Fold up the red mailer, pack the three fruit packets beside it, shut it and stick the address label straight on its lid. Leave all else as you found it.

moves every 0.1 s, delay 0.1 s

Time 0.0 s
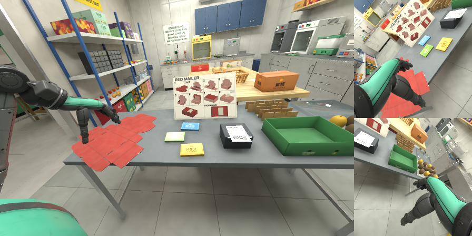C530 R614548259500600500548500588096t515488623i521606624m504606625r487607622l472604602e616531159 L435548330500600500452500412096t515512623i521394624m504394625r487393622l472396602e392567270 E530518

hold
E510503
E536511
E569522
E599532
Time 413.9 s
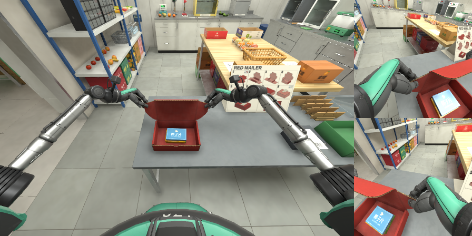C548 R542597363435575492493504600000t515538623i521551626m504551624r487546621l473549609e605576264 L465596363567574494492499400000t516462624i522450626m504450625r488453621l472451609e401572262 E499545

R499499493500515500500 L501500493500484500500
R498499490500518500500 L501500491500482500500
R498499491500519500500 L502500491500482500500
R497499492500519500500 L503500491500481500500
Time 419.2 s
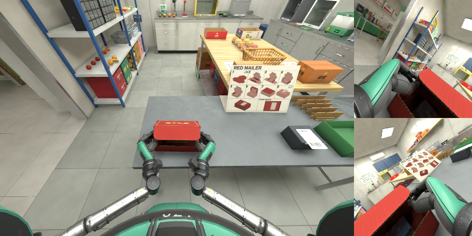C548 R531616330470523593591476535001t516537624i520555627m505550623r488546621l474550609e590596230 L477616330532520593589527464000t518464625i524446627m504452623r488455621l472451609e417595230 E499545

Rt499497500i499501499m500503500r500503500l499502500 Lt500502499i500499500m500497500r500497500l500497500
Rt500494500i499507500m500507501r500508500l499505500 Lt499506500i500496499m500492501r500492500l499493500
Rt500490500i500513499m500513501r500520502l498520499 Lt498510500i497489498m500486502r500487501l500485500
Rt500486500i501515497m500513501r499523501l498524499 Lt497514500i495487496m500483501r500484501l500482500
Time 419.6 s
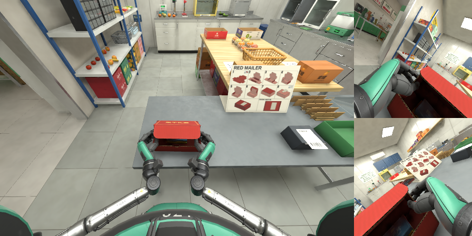C548 R531616329470523592590476536007t515534624i519560627m505554623r488549621l475552609e590596230 L477616330533520592589527463005t519466624i527442628m504450623r488452621l472448609e417595230 E499545

Ri502513497m500518501l498517500 Lt497513500i493481496m500486501r500483501l500485501
Rt500494500i502506499m500511501r499508499l499508500 Lt498507500i496490499m500489501r500489500l500489500
Ri501500501m500505501r500503500 Lt499501500i499497501r499491500
Li501503502m500496500
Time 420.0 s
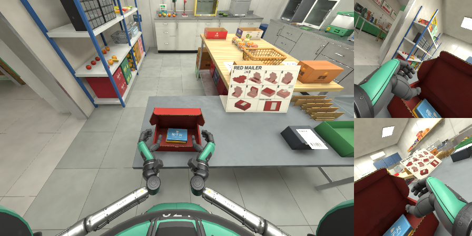C548 R530616329470523592590476536040t515520624i520577624m505574625r488573622l472576609e590596230 L477616330533521592589527462040t516482624i520422623m504430625r488431622l472427610e417595230 E499545

Rr500501500 Li501503501
hold
Li500501500
R500500498 L500499498
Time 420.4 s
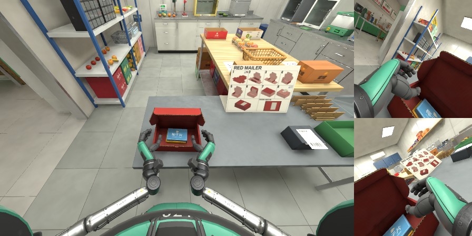C548 R530616329470523592590476536039t515520624i520574625m505574626r487574622l472577609e590596230 L477616330533521592589527462040t515480624i521425625m504426625r487426622l472424609e417595230 E499545

R501498486 L499498486
R502496472 L497496473
R504494465 L494494467
R509492468 L489492468
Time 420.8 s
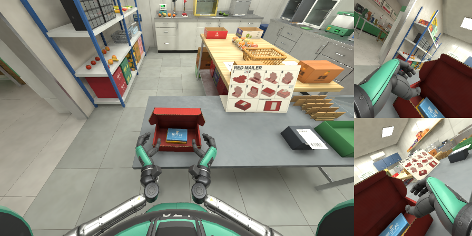C548 R531615321470524592590476536039t515520624i520574625m505574626r487574622l472577609e592595226 L476615322533521592589527462039t515480624i521426625m504426625r487426622l472424609e415594227 E499545

R523489479 L476488479
R535486490 L464485491
R538485496e537473498 L462484497e481480470
R536485497500500500500e533473499 L466485498500500499500e507490440
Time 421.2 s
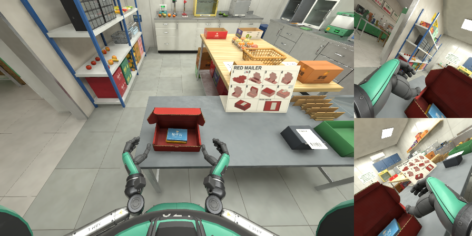C548 R542610314469524592590476536039t515520624i520574625m505574626r487574622l472577609e602589220 L465610315533521592589527462039t515480624i521426625m504426625r487426622l472424609e405587221 E499545

R528488497e522479494 L472489497500499500500e523495436
R514494498e509490494 L483494496e518498463
Le508500488
hold
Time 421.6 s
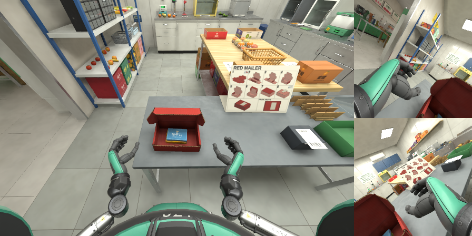C548 R551606313469524592590476536039t515520624i520574625m505574626r487574622l472577609e612580220 L456606314533521592589527462039t515480624i521426625m504426625r487426622l472424609e408583200 E499545

hold
hold
hold
R502500499e499500496
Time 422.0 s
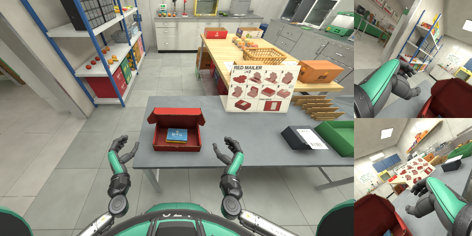C548 R551606313470524592590476536039t515520624i520574625m505574626r487574622l472577609e612580219 L456606314532521592589527463039t515480624i521426625m504426625r487426622l472424609e409583199 E499545

Re499500495
hold
hold
R495497509495497498500t500502500m500499500r500499500l500498500 L503497512495503502500t500498500r500501500l500501500
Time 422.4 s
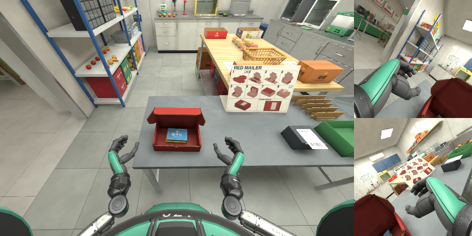C548 R552606313470524592590476536039t515520624i520574625m505574626r487574622l472577609e612580218 L456606314532521592589527463039t515480624i521426625m504426625r487426622l472424609e409584199 E499545

R490495517490495497500t500507499i500497500m500498499 L506494523490506504500t500493499i500503500m500502500
R488493521488494496500t500502500i500499500 L508492527488507504500t500498500i500501500m500501500
R488493521488493496500t500499500i501499500m499500500r500499500 L507493526488507504500t500501500i500501500m500501500
R488494521488493496500 L507492526488507504500
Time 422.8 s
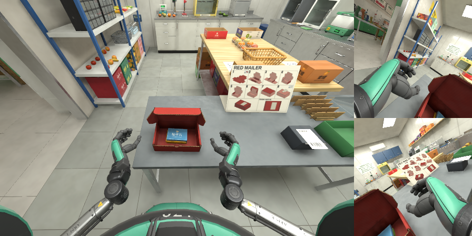C548 R547605320465537586586477545034t515524624i520573625m504572625r487574622l472575609e612581221 L458604323538535586584525452034t515476624i521428625m504427625r487427622l472425609e409585203 E499545

R488494521488494497500 L508492525489507504500
R488495521491496498500 L511494522491505503500
R490496522495498499500 L514497520494502502500
R491497523497500500500e488510519 L516498519496500500500e512512525
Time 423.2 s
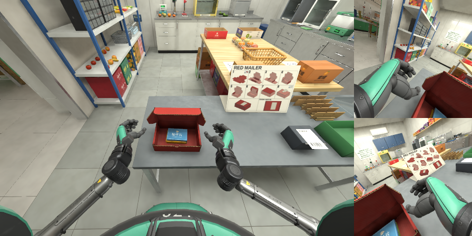C548 R542603328460551577582481555036t515521624i521573625m504573625r487573622l472575609e610583227 L463602332543548576579521442037t515479624i521427625m504427625r487427622l472425609e408588214 E499545

R491497523497500500500 L516498520497500500500
R490496523497500500500 L515497520497500500500
R491496521497500500500 L514498519497500500500
R494497513 L509499511
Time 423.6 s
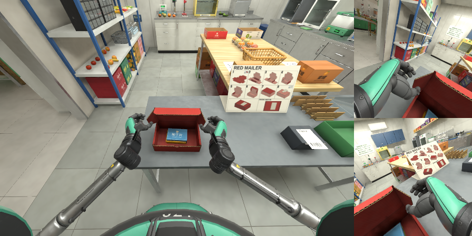C548 R538602338460554574582484555037t515521624i521573625m504573625r487573622l472575609e604588236 L469602341543552574579518442037t515479624i521427625m504427625r487427622l472425609e414593225 E499545

hold
L500499499
L500499499
hold
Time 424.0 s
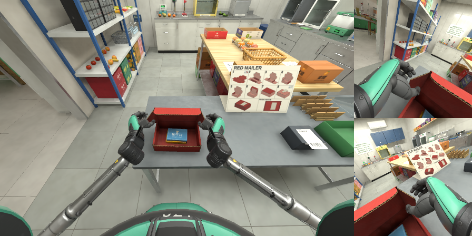C548 R537602341460555574582484556037t515521624i521573625m504573625r487573622l472575609e601590238 L471601343543552574579518441037t515479624i521427625m504427625r487427622l472425609e417595228 E499545

hold
hold
R500500501
hold
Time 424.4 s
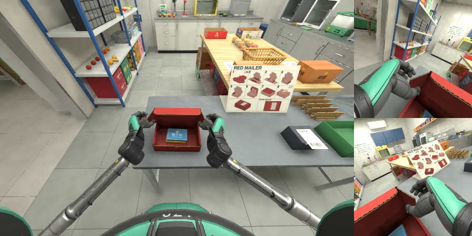C548 R537602340460555574582484556037t515521624i521573625m504573625r487573622l472575609e601589238 L471601343543552574579518441037t515479624i521427625m504427625r487427622l472425609e417595228 E499545

R500500500
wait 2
Rt500504500i500496500m500495500r500495500l500495500 Lt500496500i500504500m500505500r500505500l500505500
hold
Rt500504500i500496500m500495500r500495500l500495500 Lt500496500i500505500m500505500r500505500l501505500
